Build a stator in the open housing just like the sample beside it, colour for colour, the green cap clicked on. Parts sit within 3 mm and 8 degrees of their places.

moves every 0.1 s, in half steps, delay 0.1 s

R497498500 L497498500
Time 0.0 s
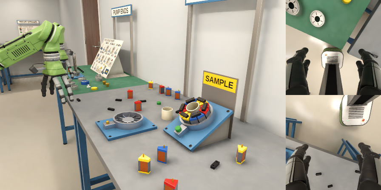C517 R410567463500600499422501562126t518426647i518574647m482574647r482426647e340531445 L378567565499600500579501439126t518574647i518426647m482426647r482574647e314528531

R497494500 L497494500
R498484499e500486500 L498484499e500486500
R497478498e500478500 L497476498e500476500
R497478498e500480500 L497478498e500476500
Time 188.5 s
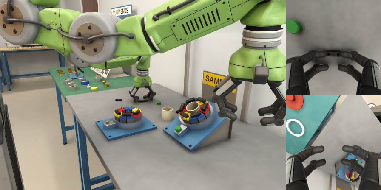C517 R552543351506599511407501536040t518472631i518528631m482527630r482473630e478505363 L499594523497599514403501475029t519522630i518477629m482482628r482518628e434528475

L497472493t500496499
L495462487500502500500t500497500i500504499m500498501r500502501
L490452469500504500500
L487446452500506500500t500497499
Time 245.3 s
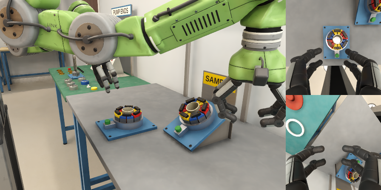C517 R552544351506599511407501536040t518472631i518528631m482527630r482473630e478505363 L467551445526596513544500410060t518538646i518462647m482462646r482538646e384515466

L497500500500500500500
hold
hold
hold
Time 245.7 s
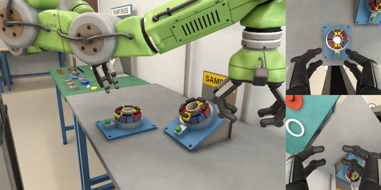C517 R552544351506599511407501536040t518472631i518528631m482527630r482473630e478505363 L467551445526596513544500410060t518538646i518462647m482462646r482538646e384515466

hold
hold
hold
hold
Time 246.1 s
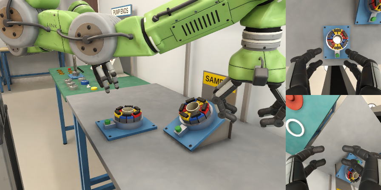C517 R552544351506599511407501536040t518472631i518528631m482527630r482473630e478505363 L466551445526596513544500410060t518538646i518462647m482462646r482538646e384515466

done
